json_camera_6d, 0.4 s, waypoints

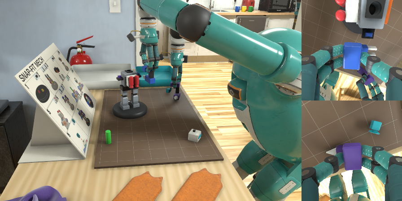R 112 -76 1154, -1 91 41, 25 -39 89, 22, tips 0 -18 145, 12 20 146, -12 20 146. L -8 -129 978, 1 92 39, -46 -35 82, 21, tips 0 20 145, 12 -18 146, -12 -18 146. Base. Camera 1302, 1 -91 -41
{"right": {"position": [0.112, -0.076, 1.154], "rotation": [-0.967, -0.115, 0.227, 0.254, -0.390, 0.885], "gripper": 0.022, "thumb": [0.000, -0.018, 0.145], "index": [0.012, 0.020, 0.146], "middle": [-0.012, 0.020, 0.146]}, "left": {"position": [-0.008, -0.129, 0.978], "rotation": [-0.890, 0.185, -0.417, -0.456, -0.346, 0.820], "gripper": 0.021, "thumb": [0.000, 0.020, 0.145], "index": [0.012, -0.018, 0.146], "middle": [-0.012, -0.018, 0.146]}, "base": [0.000, 0.000, 0.000]}

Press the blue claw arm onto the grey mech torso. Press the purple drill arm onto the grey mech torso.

{"right": {"position": [0.112, -0.076, 1.154], "rotation": [-0.967, -0.114, 0.227, 0.254, -0.389, 0.886], "gripper": 0.007, "thumb": [0.000, 0.011, 0.129], "index": [0.012, -0.005, 0.136], "middle": [-0.012, -0.003, 0.137]}, "left": {"position": [-0.028, -0.133, 0.990], "rotation": [-0.890, 0.182, -0.418, -0.456, -0.349, 0.819], "gripper": 0.007, "thumb": [0.000, -0.009, 0.129], "index": [0.012, 0.005, 0.136], "middle": [-0.012, 0.005, 0.136]}, "base": [0.000, 0.000, 0.000]}
